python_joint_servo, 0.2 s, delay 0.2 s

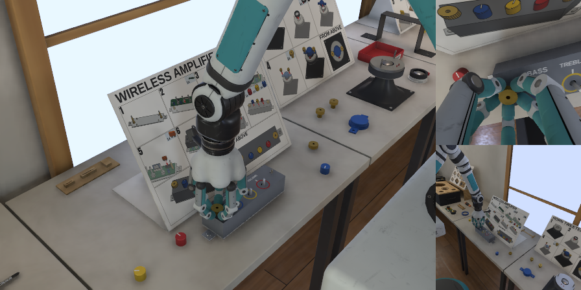R joints -6 33 123 0 23 166, 483 46 862, 1 0 -100, -94 -34 -1, 21, tips 0 -19 147, 18 -6 147, 11 15 147, -11 15 146, -18 -5 147. Torso joints 728. Base. Camera 14 549 1505, 55 -60 -58, -73 -68 0
arm.servo_j([-0.107, 0.580, 2.153, 0.000, 0.401, 2.902])
arm.gripper.move(0.021)
arm.move_thumb(0.000, -0.019, 0.147)
arm.move_index(0.018, -0.006, 0.147)
arm.move_middle(0.011, 0.015, 0.147)
arm.move_ring(-0.011, 0.015, 0.146)
arm.move_little(-0.018, -0.005, 0.147)
torso.move(0.728)
base.move(0.000, 0.000, 0.000)

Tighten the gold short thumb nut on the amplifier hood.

arm.servo_j([-0.107, 0.580, 2.153, 0.000, 0.403, 2.901])
arm.gripper.move(0.033)
arm.move_thumb(0.000, -0.026, 0.146)
arm.move_index(0.026, -0.008, 0.147)
arm.move_middle(0.016, 0.021, 0.146)
arm.move_ring(-0.015, 0.020, 0.146)
arm.move_little(-0.025, -0.008, 0.146)
